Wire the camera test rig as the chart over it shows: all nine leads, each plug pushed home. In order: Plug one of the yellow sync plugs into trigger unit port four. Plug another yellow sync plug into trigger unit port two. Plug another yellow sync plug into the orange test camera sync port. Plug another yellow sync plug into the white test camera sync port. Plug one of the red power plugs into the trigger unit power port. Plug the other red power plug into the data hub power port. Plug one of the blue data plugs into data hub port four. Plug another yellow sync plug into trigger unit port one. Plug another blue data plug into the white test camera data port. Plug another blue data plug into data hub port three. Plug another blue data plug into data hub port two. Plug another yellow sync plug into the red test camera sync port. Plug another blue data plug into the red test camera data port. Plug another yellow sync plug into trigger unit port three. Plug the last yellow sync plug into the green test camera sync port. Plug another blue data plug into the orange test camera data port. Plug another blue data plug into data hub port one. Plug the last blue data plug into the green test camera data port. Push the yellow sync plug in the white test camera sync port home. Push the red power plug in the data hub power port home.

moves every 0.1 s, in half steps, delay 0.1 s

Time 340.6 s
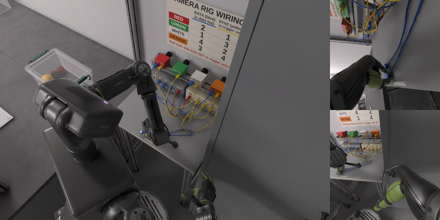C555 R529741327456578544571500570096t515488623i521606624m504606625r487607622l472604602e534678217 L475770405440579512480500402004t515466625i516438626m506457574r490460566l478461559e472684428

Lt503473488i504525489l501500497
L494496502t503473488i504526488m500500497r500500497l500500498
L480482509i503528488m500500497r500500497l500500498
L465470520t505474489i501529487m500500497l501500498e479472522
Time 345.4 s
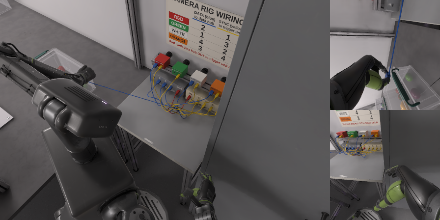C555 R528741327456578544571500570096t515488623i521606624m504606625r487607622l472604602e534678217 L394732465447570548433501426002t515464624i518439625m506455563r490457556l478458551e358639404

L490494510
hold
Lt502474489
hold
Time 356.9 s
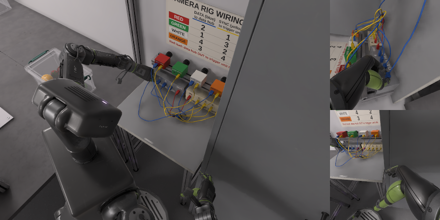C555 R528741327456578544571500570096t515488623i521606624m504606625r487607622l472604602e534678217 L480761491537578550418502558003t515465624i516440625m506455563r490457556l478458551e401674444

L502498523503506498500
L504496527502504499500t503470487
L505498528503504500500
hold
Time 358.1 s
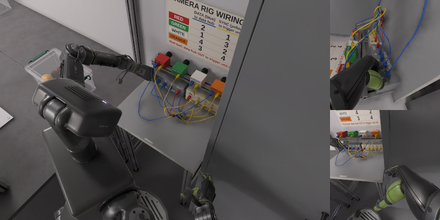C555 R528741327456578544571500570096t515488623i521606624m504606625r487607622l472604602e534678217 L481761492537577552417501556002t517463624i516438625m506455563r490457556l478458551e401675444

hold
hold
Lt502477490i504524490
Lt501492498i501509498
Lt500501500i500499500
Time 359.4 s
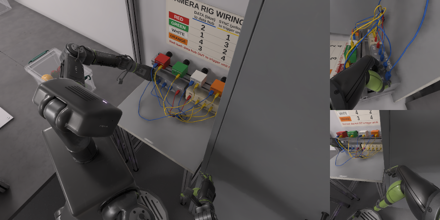C555 R528741327456578544571500570096t515488623i521606624m504606625r487607622l472604602e534678217 L481761492536577552417501556014t516473624i515433626m506456569r490459562l478461556e402675444

L481476479500502500500m500500502r500500502
L465470468m500500502r500500502
L452472456500506500500l501500501
L448474446500512500500m500500501r500501501
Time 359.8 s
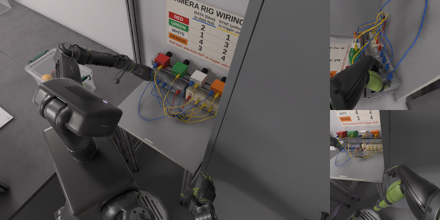C555 R528741327456578544571501570096t515488623i521606624m504606625r487607622l472604602e534678217 L478757489537577552417501556014t515473624i515433626m507455572r490459564l478461558e394673442

L454476434500518503500m500501501
L467476425502526506500
L482476418503532508500
L495478416501534509500
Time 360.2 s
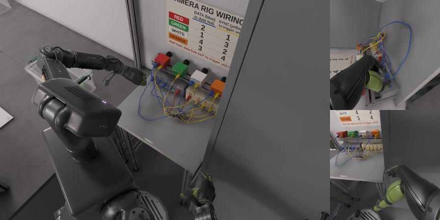C555 R528741327456578544571500570096t515488623i521606624m504606625r487607622l472604602e534678217 L467751474542577547426499567013t515473624i515434626m507456574r490460566l479461559e380671434

L514480415501536509500
L530484413502538506500
L537486413502536506500
L539488416505536507500
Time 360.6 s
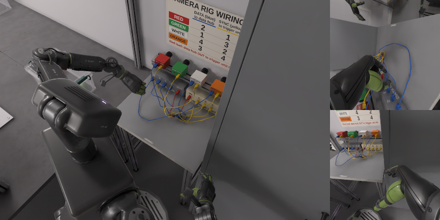C555 R528741327456578544571500570096t515488623i521606624m504606625r487607622l472604602e534678217 L469748458548579538444494582013t515473624i515434626m507456574r490460566l479461559e377671432

L542492417505536507500
L548496418503534505500
L555504422503532505500
L560510429503532505500
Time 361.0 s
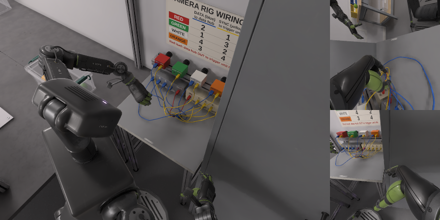C555 R528741327456578544571500570096t515488623i521606624m504606625r487607622l472604602e534678217 L479746437553581526471489595013t515473624i515434626m507456574r490460566l479461559e384671437

L558516440504526502500
L548522454504520502500
L533520470501512502500
L520512483
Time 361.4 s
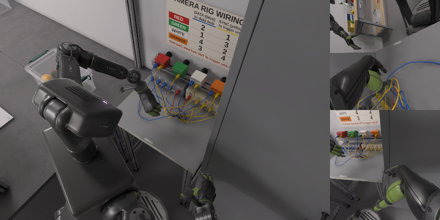C555 R529741327456578544571500570096t515488623i521606624m504606625r487607622l472604602e534678217 L492750424555582517491485598013t515473624i515434626m507456574r490460566l479461559e399673443

L507506493
hold
hold
hold
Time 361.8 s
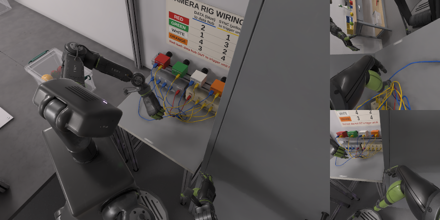C555 R528741327456578544571500570096t515488623i521606624m504606625r487607622l472604602e534678217 L495752422556582516493485599013t515473624i515434626m507456574r490460566l479461559e403674444

hold
hold
L503506500
L506516501
L506528498
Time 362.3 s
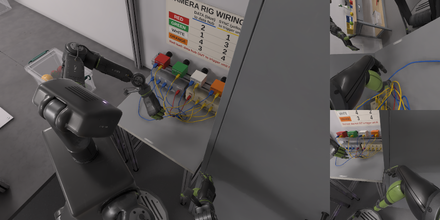C555 R528741327456578544571500570096t515488623i521606624m504606625r487607622l472604602e534678217 L495753422555582516493486599013t515473624i515434626m507456574r490460566l479461559e404674445

L504534499
L502528499
L502518499
hold
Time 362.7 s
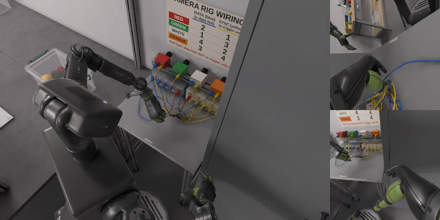C555 R529741327456578544571500570096t515488623i521606624m504606625r487607622l472604602e534678217 L496760422555582516493486599013t515473624i515434626m507456574r490460566l479461559e407677445

hold
Lt500495500i501506500
hold
Li500507500
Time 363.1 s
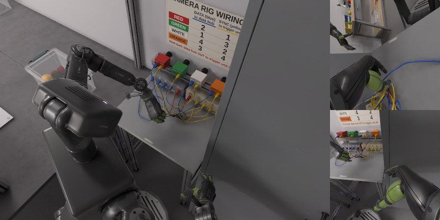C555 R528741327456578544571500570096t515488623i521606624m504606625r487607622l472604602e534678217 L496761422556582516493485599009t515471624i516436626m507456574r490460566l479461559e408677445

Lt499496500i500506500
Lt499496500i500506500
Lt500496500i501507500
Lt500496500i501506499
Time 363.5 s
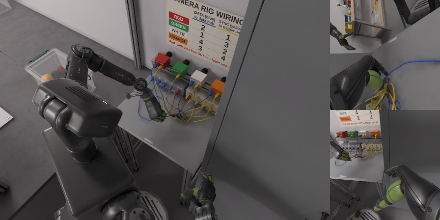C555 R528741327456578544571500570096t515488623i521606624m504606625r487607622l472604602e534678217 L496761422556582516493485599001t515466624i516444626m507456574r490460566l479461559e408677445

Lt500496500i501505499
Lt500496500i501506498
L502490496t500495500
L508478494t500494500
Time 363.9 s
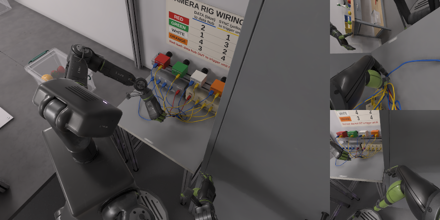C555 R528741327456578544571500570096t515488623i521606624m504606625r487607622l472604602e534678217 L496761422555582516493485599000t515463625i517448626m507456574r490460566l479461559e408677445

L516464491t500493500e510484503
L521454488t500493498i500503499e515478504
L526452489t501485494i502513495m500500498r500500498l500500499e515482504
L531452488t502478490i504522491m500500497r500500497l500500497
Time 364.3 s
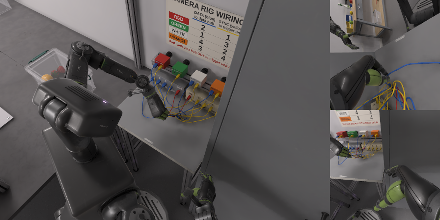C555 R528741327456578544571500570096t515488623i521606624m504606625r487607622l472604602e534677217 L501753420556582516493485599000t515460625i516447626m507456574r490460566l479461559e409674446

L535452488t503475489i505524489m500500497
L536454489m500500497r500500497
L533456491m500500497r500500497l501499498
L527458493m500500497l501499498
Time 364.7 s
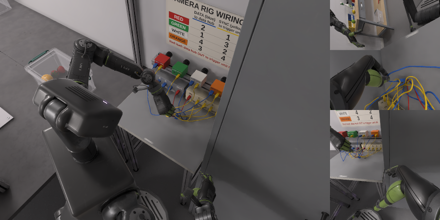C555 R528741327456578544571500570096t515488623i521606624m504606625r487607622l472604602e534678217 L508743418556582516493485599000t515460625i517450625m507456570r490460562l478460556e414671447

L515458494m500500497r500500497l501499498
L504458495m500500497l500500498
L499456496m500500497r500499497l500500498
L498460497m500500497l500500498
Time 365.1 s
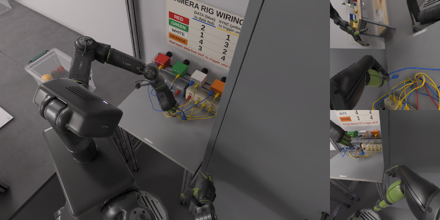C555 R529741327456578544571500570096t515488623i521606624m504606625r487607622l472604602e534678217 L512734417555582516493485599000t515460625i517450625m507456566r490460559l479460553e416668447

L498468497m500499498r500499498l500499498
L499478498m500499498r500499498
Lr500499499
L499496498r500498499
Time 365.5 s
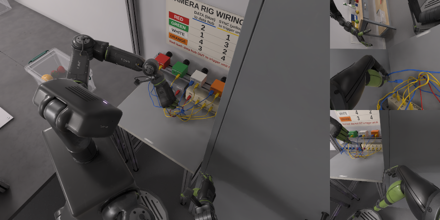C555 R528741327456578544571500570096t515488623i521606624m504606625r487607622l472604602e534678217 L512728417556582516493485599000t515460625i517450625m507455563r490459557l478459551e415666447

hold
hold
hold
hold
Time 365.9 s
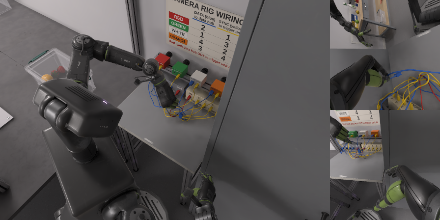C555 R528741327456578544571500570096t515488623i521606624m504606625r487607622l472604602e534678217 L512728416556582516493485599000t515460625i517450625m507455563r490457556l478459551e415666447

hold
hold
hold
hold
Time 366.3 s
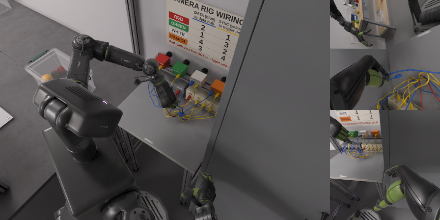C555 R528741327456578544571500570096t515488623i521606624m504606625r487607622l472604602e534678217 L512728416556582516493485599000t515460625i517450625m507455563r490457556l478459551e415666447

hold
hold
hold
L488502489500504500500
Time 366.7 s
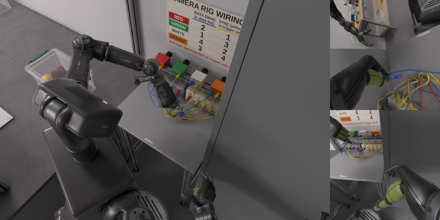C555 R528741327456578544571500570096t515488623i521606624m504606625r487607622l472604602e534678217 L512728416556582516493485599000t515460625i517450625m507455563r490457556l478459551e415666447

L477506477499510498500
L462510463497518500500
L452516456496524498500
L451528458496524498500
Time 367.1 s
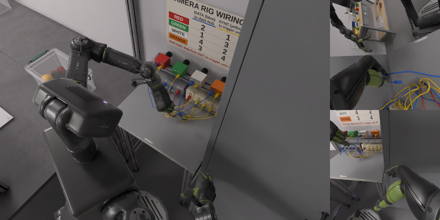C555 R528741327456578544571500570096t515488623i521606624m504606625r487607622l472604602e534678217 L506730410557581510502487599000t515460625i517450625m507455563r490457556l478459551e412668446

L453540467497520500500
L458552475497518500500
L461560483497514500500e496514498
L465560488497512500500
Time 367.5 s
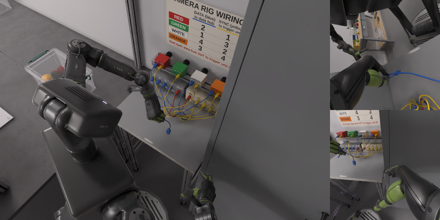C555 R528741327456578544571500570096t515488623i521606624m504606625r487607622l472604602e534678217 L496740403559581499517489598000t515460625i517450625m507455563r490457556l478459551e408671446

L467556491497508500500
L468550496498504501500
L471542501
L474540501
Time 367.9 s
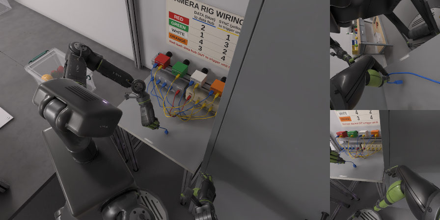C555 R529741327456578544571500570096t515488623i521606624m504606625r487607622l472604602e534678217 L490751402559581495522490597000t515460625i517450625m507455563r490457556l478459551e407675445

L474540501
L474540501
L473536504
L476534504
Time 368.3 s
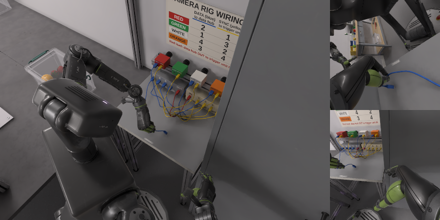C555 R528741327456578544571500570096t515488623i521606624m504606625r487607622l472604602e534678217 L484762402558581495522490597000t515460625i517450625m507455563r490457556l478459551e405677445

L479532505
L485524503
L490516502
L494508499t502484493i503514494m500500503r500501502l500500501
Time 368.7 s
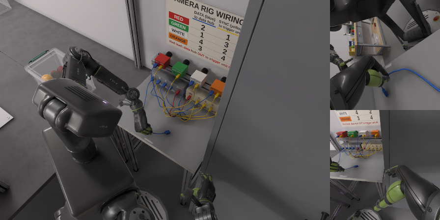C555 R528741327456578544571500570096t515488623i521606624m504606625r487607622l472604602e534678217 L481768404559581495522490597000t515460625i517450625m507455563r490457556l478459551e404679444

Lt500500498i499494500m500501506r500501504l500501503
Lt499511499i497485500m500503509r500503507l501502507
Lt498515500i494482500m500501508r500502508
Lt500514501i496487500m500500506r500501505
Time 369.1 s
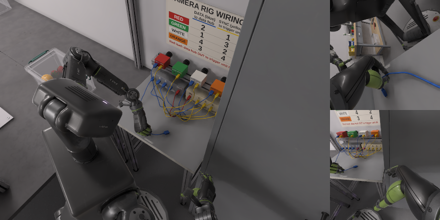C555 R528741327456578544571500570096t515488623i521606624m504606625r487607622l472604602e534677217 L480769404558581495522490597000t515464624i517441625m507457570r490459561l479460556e404680444

Lt500506501i499495500m500500502l500500502
Li499500500m500499501r500500501
L499496498t500499500i500501500l500500501
L502490499
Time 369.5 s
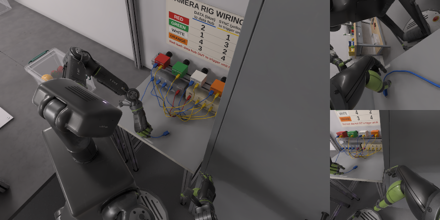C555 R528741327456578544571500570096t515488623i521606624m504606625r487607622l472604602e534677217 L480769404558581495522490597014t515474625i515433625m507457574r490460565l479461559e404680444

L504484499
L512474496
L523468494497500500500
L541474489494502499500
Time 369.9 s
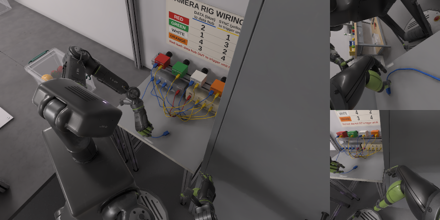C555 R528741327456578544571500570096t515488623i521606624m504606625r487607622l472604602e534678217 L481766403558581495522490597013t515473624i515434625m507456574r490460566l479461559e404679444

L556486483492502499500
L567492480490500497500
L567496480489500498500e562514505
L552496483492500499500
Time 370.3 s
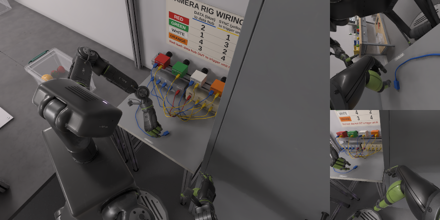C555 R528741327456578544571500570096t515488623i521606624m504606625r487607622l472604602e534678217 L495762400559580489523497597013t515473624i515434625m507456574r490460566l479461559e413681446

L532496490494500499500
L514496495
hold
hold
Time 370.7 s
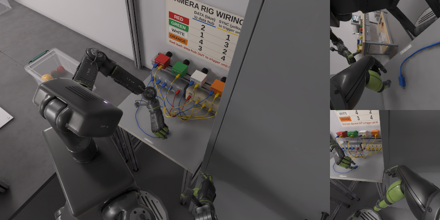C555 R529741327456578544571500570096t515488623i521606624m504606625r487607622l472604602e534677217 L501762398559579486523500597013t515473624i515434625m507456574r490460566l479461559e421683446

hold
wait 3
L498500501
hold
hold
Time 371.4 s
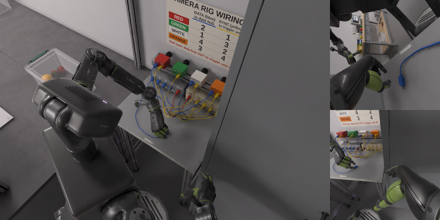C555 R528741327456578544571500570096t515488623i521606624m504606625r487607622l472604602e534677217 L501762398560579486523500597013t515473624i515434625m507456574r490460566l479461559e421683446

hold
L499492498500492500500
L497488500500484500500
L497484502502476499500
L496482505502468499500
